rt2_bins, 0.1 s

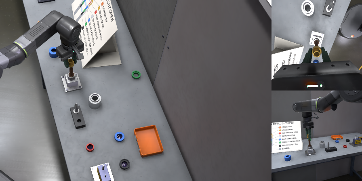R 574 384 162, 0 0 -100, -88 -47 0, 30. Camera 510 -647 1582, 19 51 -84, 98 -18 12

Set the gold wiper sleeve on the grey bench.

0 125 135 131 128 128 121 207
